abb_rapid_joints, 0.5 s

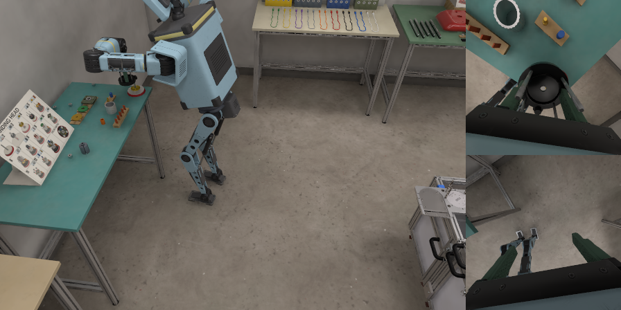R joints -12 117 19 135 98 -64 55, 330 -332 992, -1 1 -100, 0 -100 -1, 110. L joints 115 28 -104 110 -88 78 -62, 422 94 964, -1 1 -100, 60 -80 -1, 65. Torso joints 468. Base. Camera -827 1626 2107, 25 -67 -70, -94 -34 -2
T_ROB_R: MoveAbsJ [-11.7,117.2,19.0,135.0,98.3,-63.7,54.5], vmax, fine, tool0;
T_ROB_R: g_MoveTo 110.0;
T_ROB_L: MoveAbsJ [115.5,28.4,-104.4,110.3,-87.7,78.0,-62.0], vmax, fine, tool0;
T_ROB_L: g_MoveTo 65.3;
Set_torso [467.8];
Set_base [0.0,0.0,0.0];

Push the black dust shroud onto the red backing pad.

T_ROB_R: MoveAbsJ [-11.7,117.1,19.0,135.1,98.3,-63.7,54.5], vmax, fine, tool0;
T_ROB_L: MoveAbsJ [114.4,19.1,-103.5,104.8,-87.3,77.7,-55.7], vmax, fine, tool0;
T_ROB_L: g_MoveTo 55.7;
